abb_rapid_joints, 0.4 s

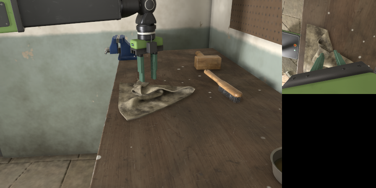R joints -22 260 0 -90 -95, 774 293 941, 0 0 -100, 89 45 0, 40. Torso joints 698. Camera 737 -536 1227, 1 92 -39, 100 -3 -4
MoveAbsJ [-22.0,259.5,0.0,-89.9,-94.8], vmax, fine, tool0;
g_MoveTo 39.7;
Set_torso [698.3];

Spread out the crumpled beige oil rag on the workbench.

Set_torso [678.5];
